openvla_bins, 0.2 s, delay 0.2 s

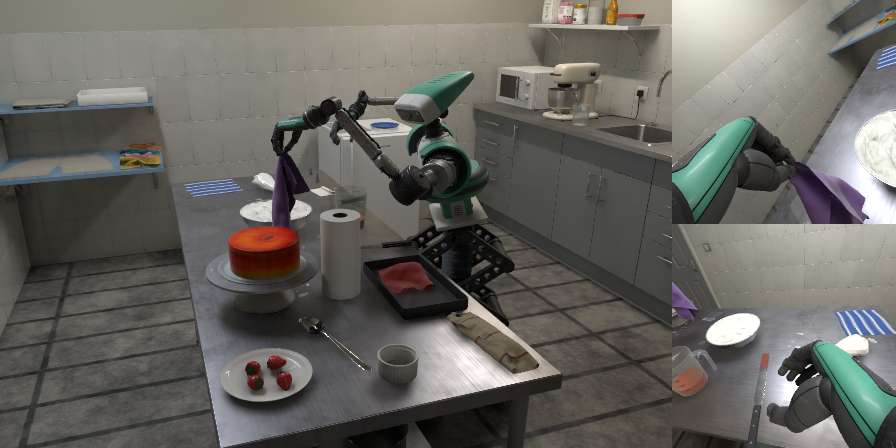R 37 -358 2488, 12 92 -37, -99 6 -15, 40, tips 15 19 124, 21 75 125, 4 75 125, -12 74 122, -27 76 110. L -167 -227 1826, -33 85 41, 90 41 -14, 0, tips 15 -39 125, 21 -52 126, 4 -46 125, -13 -47 121, -28 -49 109. Base. Camera 1594, -1 -94 -34

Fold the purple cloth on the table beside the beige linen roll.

128 128 128 128 128 128 107 128 128 128 128 128 128 128 128 128 128 128 128 128 128 128 132 126 127 129 127 127 0 128 128 128 128 128 128 128 128 128 128 128 128 128 128 128 128 128 128
